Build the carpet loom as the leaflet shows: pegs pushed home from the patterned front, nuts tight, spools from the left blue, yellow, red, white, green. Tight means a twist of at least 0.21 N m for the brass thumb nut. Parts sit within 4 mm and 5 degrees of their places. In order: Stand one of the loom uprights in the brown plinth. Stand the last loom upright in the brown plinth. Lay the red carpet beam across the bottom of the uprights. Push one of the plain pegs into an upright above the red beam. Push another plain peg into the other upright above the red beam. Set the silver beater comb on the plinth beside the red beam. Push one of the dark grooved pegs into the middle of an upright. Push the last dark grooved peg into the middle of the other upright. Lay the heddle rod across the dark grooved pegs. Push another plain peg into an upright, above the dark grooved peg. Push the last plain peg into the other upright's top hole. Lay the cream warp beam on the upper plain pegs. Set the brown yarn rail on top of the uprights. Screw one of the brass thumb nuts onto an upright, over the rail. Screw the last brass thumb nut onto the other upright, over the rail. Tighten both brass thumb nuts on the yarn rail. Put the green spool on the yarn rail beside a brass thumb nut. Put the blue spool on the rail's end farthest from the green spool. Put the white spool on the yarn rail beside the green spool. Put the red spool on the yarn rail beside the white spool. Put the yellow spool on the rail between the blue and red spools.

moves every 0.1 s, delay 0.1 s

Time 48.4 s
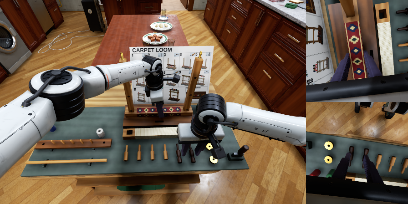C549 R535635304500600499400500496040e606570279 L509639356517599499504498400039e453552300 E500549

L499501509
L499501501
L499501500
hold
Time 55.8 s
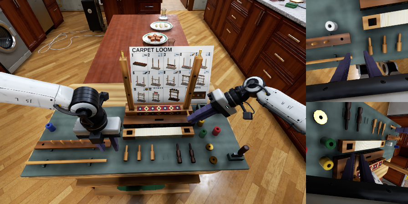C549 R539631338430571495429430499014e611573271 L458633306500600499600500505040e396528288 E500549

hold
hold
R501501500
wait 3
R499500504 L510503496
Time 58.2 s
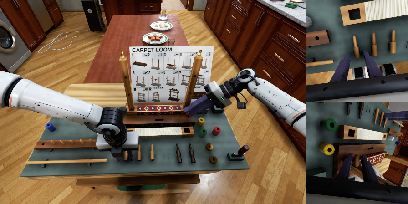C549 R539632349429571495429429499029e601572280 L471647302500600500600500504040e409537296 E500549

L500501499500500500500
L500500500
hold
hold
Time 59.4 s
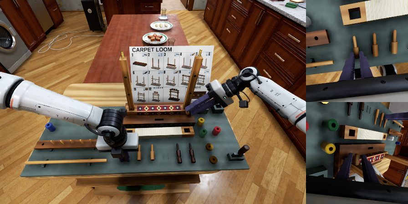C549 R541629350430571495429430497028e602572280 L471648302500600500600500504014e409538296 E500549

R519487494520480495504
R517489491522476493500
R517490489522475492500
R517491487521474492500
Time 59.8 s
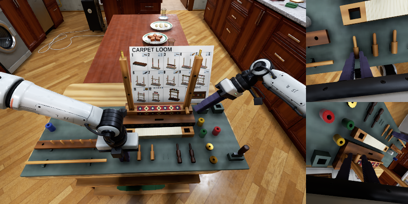C549 R549624347438578497430443456031e609568277 L471648302500600500600500504014e409538296 E500549

R517492485521473493503
R516493484520473493500
R516493483518473492503
R515494482517472492500
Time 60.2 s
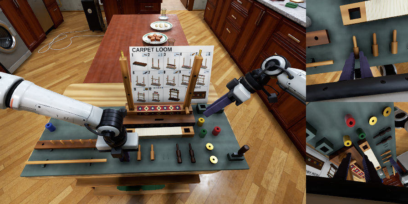C549 R557620340448586500452472417038e617564270 L471648302500600500600500504014e409538296 E500549

R515495481517471491503
R515495480516471491500
R515495480515470491500
R515497480513470491500
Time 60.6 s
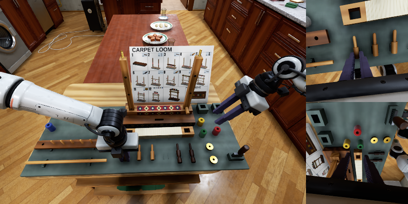C549 R564617332460592504492500400041e624560263 L471648302500600500600500504014e409538296 E500549

R515498480512470491505
R514498479512469490500
R514497479511469490503
R514498479510469490500
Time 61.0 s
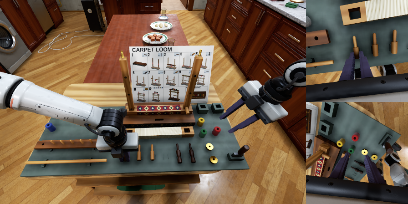C549 R570616323472596506539518410049e629555256 L471648302500600500600500504014e409538296 E500549

R514500480509468490500
R514501481507468489500
R514501481506468489500
R514502481506468489500
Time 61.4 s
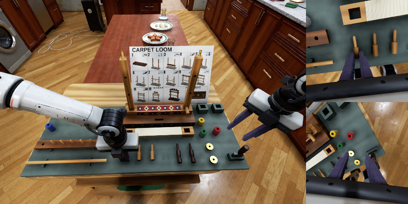C549 R576616314484598509580518442049e633551249 L471648302500600500600500504014e409538296 E500549

R514504481505468489500
R513505483504470489500
R511505485503474490500
R508504489501481493500
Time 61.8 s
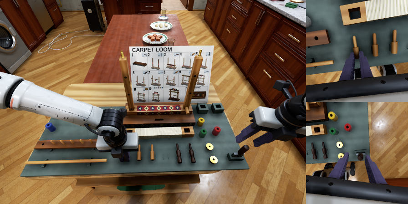C549 R582618306496599512599506486049e635547243 L471648302500600500600500504014e409538296 E500549

R506503494500487495500
R503501497500493497500
R501500499
hold
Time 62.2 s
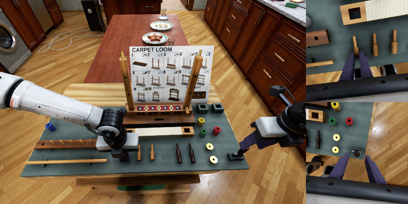C549 R584618304500599512600500504049e636545241 L471648302500600500600500504014e409538296 E500549

hold
R500511501 L502489501500500497500
R500523502 L504477503500500494500
R499526502500499500500 L506472507500500489500
R499524503 L508473512500499484500
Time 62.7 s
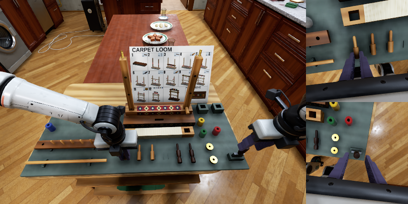C549 R584624304500599512600500503049e635547242 L472643302504600500600496504014e406536295 E500549

R500520503 L507477518500499481500
R500514501500500500460 L506482524500500481500
R500507500500500500460 L504487529500500482500
R501502501501500500460 L502491532500499482500
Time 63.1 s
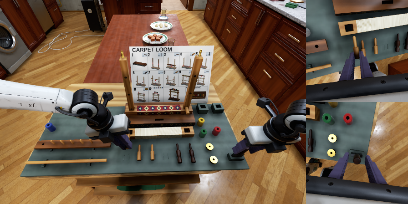C549 R584632305500599512600500504049e635551243 L475633310530595500595470505014e392535286 E500549

L500495534500499481500
R500500500500500500480 L499498535501500482500
L499501533501500483500
L500501530501499484500
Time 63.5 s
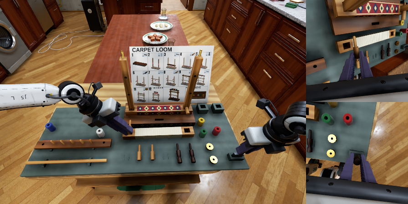C549 R584633305500599513600500504019e635551243 L475630325555583501583445506014e386544280 E500549

L500501523501499488500
L500501516501500492500
L500501508501500496500
hold
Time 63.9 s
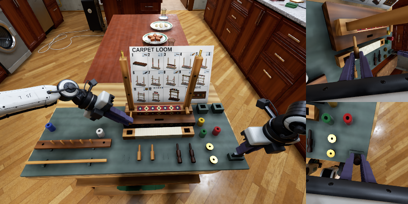C549 R584633305500599513600500504018e635551243 L475631335570571502571430506014e387553278 E500549

hold
L500500500
L500500501
L500500504
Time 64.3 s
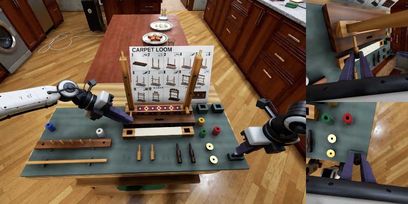C549 R584633305500599513600500504018e635551243 L475631336571571502571429506014e387554278 E500549

L500500508
L500501509
L500501508
L500500507
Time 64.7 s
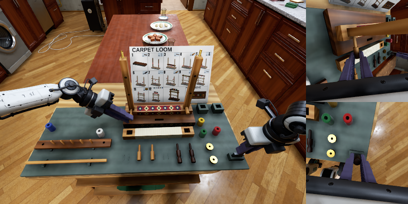C549 R584633305500599513600500504018e635551243 L475631339571571502571429506014e388555280 E500549

L500500507
hold
L500500501
hold
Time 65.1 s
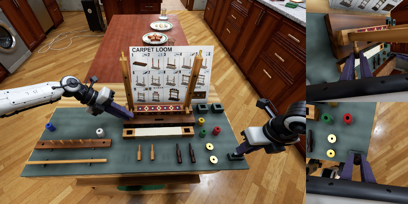C549 R584633305500599513600500504018e635551243 L475631341571571502571429506014e390555281 E500549

hold
hold
R500487500 L500500508499500500500
R498475501 L499500514
